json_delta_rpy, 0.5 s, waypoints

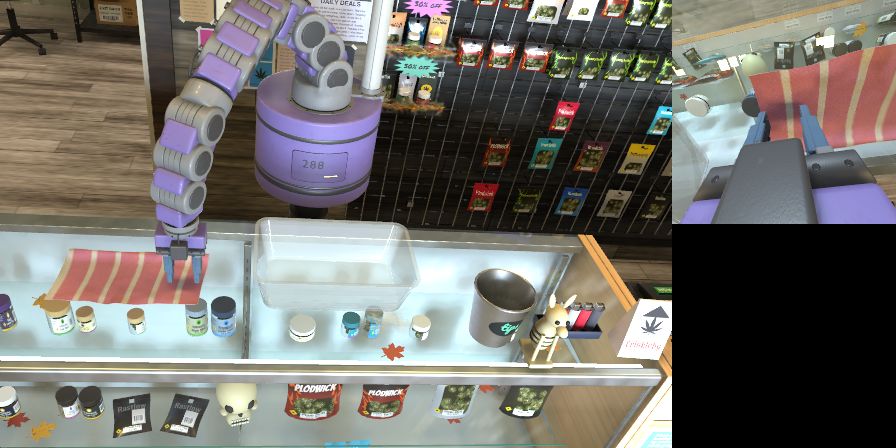R 534 -306 31, 1 0 -100, -1 -100 0, 44. Base. Camera 1440 -155 884, -78 13 -61, 8 99 11

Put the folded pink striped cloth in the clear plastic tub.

{"arm": {"position": {"x": 0.2, "y": 0.3, "z": -15.3}, "rotation": {"roll": 0.1, "pitch": 0.1, "yaw": 0.0}}, "base": {"forward": 0.0, "left": 0.1, "turn_left": 0.0}}
